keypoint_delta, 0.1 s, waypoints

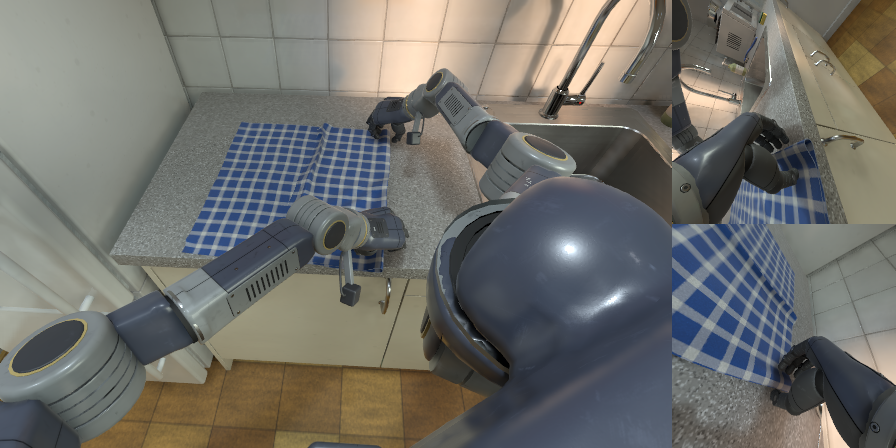R 133 557 757, 10 92 37, -92 -6 40, 32, tips 15 23 124, 21 70 126, 4 71 125, -12 71 121, -28 73 109. L 82 555 393, -3 91 41, -98 6 -20, 40, tips 15 -19 124, 21 -74 125, 4 -74 125, -12 -75 122, -27 -77 110. Camera 574, 0 77 63, 100 0 0

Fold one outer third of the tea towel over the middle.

R500500500491499504510501496t500504500i500493500m500496500r500496500l500496500 L500501500509500503491501499t500496500i500503500m500504500r500504500l500503500
